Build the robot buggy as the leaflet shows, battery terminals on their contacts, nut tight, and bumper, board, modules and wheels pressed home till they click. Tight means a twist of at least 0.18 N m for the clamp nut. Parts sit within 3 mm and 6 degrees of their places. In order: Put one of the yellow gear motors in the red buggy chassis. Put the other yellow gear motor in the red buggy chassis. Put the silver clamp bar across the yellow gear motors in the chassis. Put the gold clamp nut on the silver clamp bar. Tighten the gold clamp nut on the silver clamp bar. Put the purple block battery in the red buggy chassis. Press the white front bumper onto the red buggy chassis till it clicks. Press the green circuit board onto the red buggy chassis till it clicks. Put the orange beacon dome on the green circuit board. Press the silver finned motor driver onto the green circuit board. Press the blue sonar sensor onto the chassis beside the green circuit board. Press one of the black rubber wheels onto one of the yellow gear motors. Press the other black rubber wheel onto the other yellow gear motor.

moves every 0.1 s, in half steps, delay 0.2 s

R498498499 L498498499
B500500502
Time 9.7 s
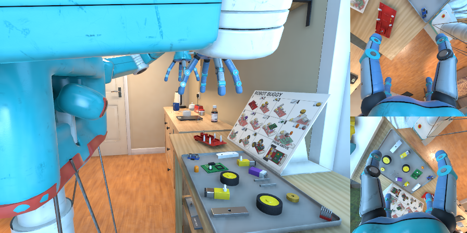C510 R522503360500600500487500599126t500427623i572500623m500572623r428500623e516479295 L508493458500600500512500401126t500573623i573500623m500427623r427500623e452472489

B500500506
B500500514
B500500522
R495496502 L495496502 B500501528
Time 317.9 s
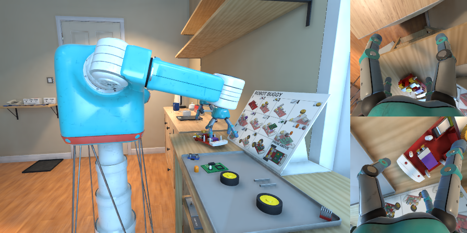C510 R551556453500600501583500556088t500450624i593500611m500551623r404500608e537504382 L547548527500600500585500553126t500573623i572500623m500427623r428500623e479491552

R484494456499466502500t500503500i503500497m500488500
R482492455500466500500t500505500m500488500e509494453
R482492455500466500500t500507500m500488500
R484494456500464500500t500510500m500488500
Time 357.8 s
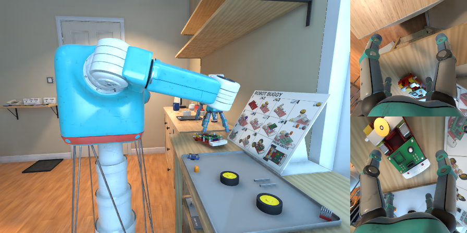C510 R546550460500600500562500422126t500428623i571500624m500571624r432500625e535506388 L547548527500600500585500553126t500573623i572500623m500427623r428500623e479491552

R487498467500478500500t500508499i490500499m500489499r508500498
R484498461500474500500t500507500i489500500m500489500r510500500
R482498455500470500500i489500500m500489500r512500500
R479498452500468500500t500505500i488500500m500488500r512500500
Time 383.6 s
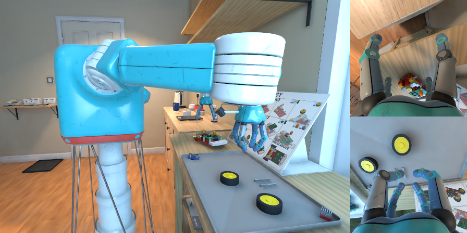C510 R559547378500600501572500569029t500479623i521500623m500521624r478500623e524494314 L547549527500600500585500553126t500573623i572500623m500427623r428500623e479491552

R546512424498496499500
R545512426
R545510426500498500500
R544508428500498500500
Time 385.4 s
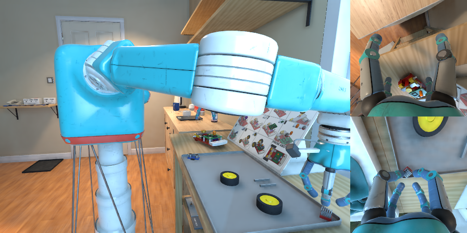C510 R583561340499600501569500572029t500479623i521500623m500521624r478500623e519497309 L547549527500600500585500553126t500573623i572500623m500427623r428500623e479491552

hold
R498498499t500502499i497500499m500496498r503500499
R498502499498498499500t500506498i491500497m500490496r508500497
R499506497t500502500i497500499m500496499r503500499
R502508496t500504498i493500497m500493497r507500497
R503512495t500498502i503500502m500504502r498500502
R502514496501498498500t500498501
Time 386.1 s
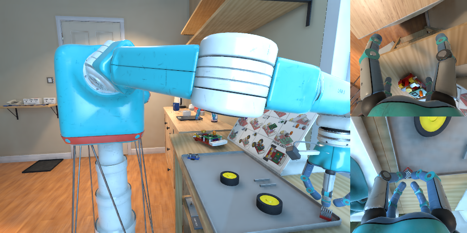C510 R584562339499600500569501573019t500483622i516500622m500515621r483500621e519497309 L547549527500600500585500553126t500573623i572500623m500427623r428500623e479491552

R501514498r496500502
R499512497
R498510499i501500500
R498508499
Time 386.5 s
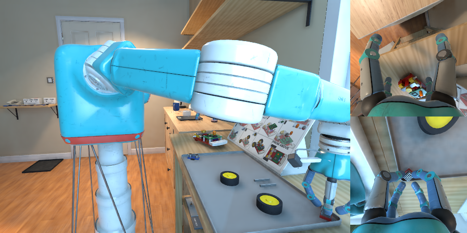C510 R584566338500600500568500573024t500481623i518500623m500519623r481500623e519499309 L547549527500600500585500553126t500573623i572500623m500427623r428500623e479491552

R498506499
R499504502
hold
hold
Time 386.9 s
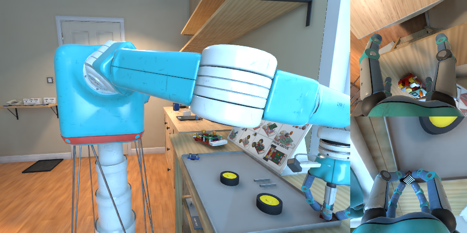C510 R584568339500600500568500573024t500481623i519500623m500518622r481500623e519500310 L547548527500600500585500553126t500573623i572500623m500427623r428500623e479491552

Rm500502501
Rr499500501
Rm500503501
hold
Rm500503502
Rm500504502
Rt500504500i495500500m500499502r503500501
R498500499t500505500m500497501r504500500
Rt500505500i495500500m500496501r505500500
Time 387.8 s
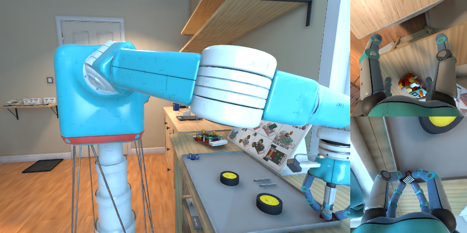C510 R584568339501600500568499573023t500481623i519500623m500518623r482500623e519500310 L547549527500600500585500553126t500573623i572500623m500427623r428500623e479491552

Rt500505500i494500500m500495500r506500500
Rt500505500i494500500m500495500r505500500
Rt500505500i499500499r501500499
Rt500504498i493500496m500494497r507500496
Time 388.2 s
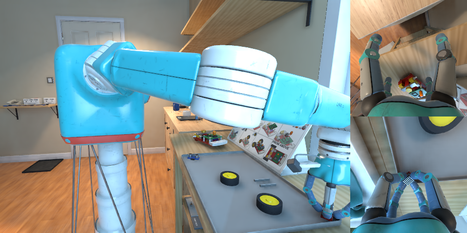C510 R584568339500600500568499573013t500487624i514500624m500513623r486500624e519500310 L547549527500600500585500553126t500573623i572500623m500427623r428500623e479491552

Rt500507495i487500492m500488493r514500492
Rt500511492i482500489m500483489r519500489
Rt500511493i483500490m500484490r518500490
Ri483500491m500485492r517500491
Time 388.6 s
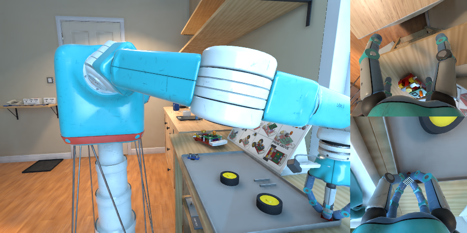C510 R584569339500600500568500573011t500488622i513500623m500512622r487500623e519500310 L547549527500600500585500553126t500573623i572500623m500427623r428500623e479491552

Rt500510495m500485492
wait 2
R496482500t500515490i476500484m500477485r524500484
R492468503t500520487i471500479m500472480r530500479
R487456514i470500478m500472479r530500478e499474493
R480450523
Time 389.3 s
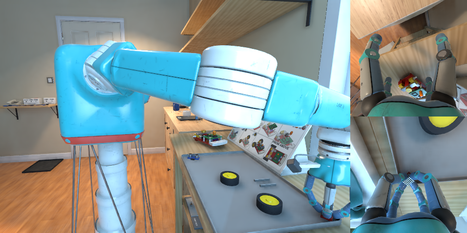C510 R584567339500600500568500573010t500488622i513500623m500512622r487500623e519499309 L547549527500600500585500553126t500573623i572500623m500427623r428500623e479491552

R470446534m500472479
R462444541
R458454550501502503500
R458466559501504503500
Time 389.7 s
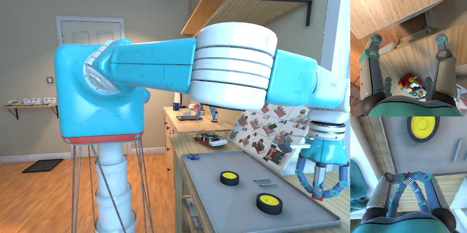C510 R579556345500600500568500573010t500488622i512500623m500512622r487500623e518493307 L547549527500600500585500553126t500573623i572500623m500427623r428500623e479491552

R459478567500506500500
R459484567500506500500
R459486569502506501500
R461486570500506500500
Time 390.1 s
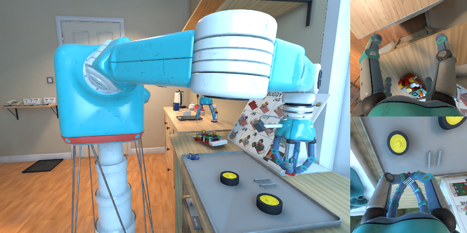C510 R570550359500600500570500571010t500488622i512500623m500512622r487500623e519492308 L547549527500600500585500553126t500573623i572500623m500427623r428500623e479491552

R460488572500506500500
R459488569500506500500e524504529
R462488568502506501500
R464488569502506501500
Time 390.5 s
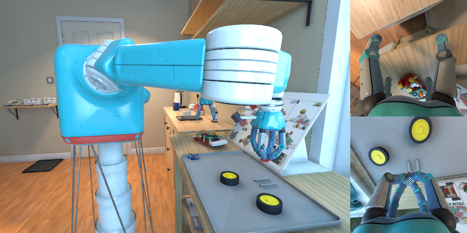C510 R562548374500600500574500568010t500489622i512500623m500512622r487500623e524494314 L547549527500600500585500553126t500573623i572500623m500427623r428500623e479491552

R468492571500506500500
R470494575500508500500
R473494578500508500500
R477496582500506500500
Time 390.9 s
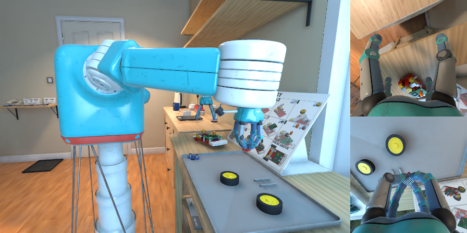C510 R555547390500600500577500564010t500489622i512500623m500512622r487500623e531497324 L547549527500600500585500553126t500573623i572500623m500427623r428500623e479491552

R481496580500506500500
R483496576502506501500
R484498574502506501500
R484500574501506498500
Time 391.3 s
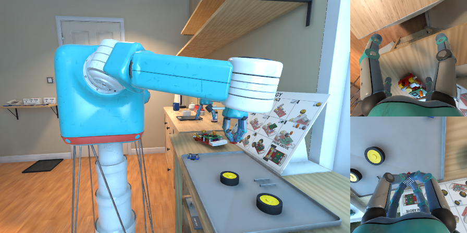C510 R551546408499600500580500560010t500489622i512500623m500512622r487500623e537500339 L547549527500600500585500553126t500573623i572500623m500427623r428500623e479491552

R483498576501506498500
R484498579500506500500
R484498579500506500500
R483498576500506500500
